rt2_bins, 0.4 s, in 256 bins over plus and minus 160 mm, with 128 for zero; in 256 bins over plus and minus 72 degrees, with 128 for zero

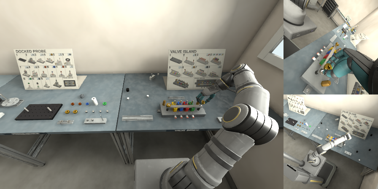R 411 -211 104, 0 0 -100, 2 100 0, 18, tips 13 22 105, 18 53 105, 4 53 105. Base. Camera 22 155 551, 72 -2 -69, -3 -100 0

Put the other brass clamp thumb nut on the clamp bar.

0 128 128 124 128 128 128 245 128 128 128 128 128 128 128 128 128 128 128 128
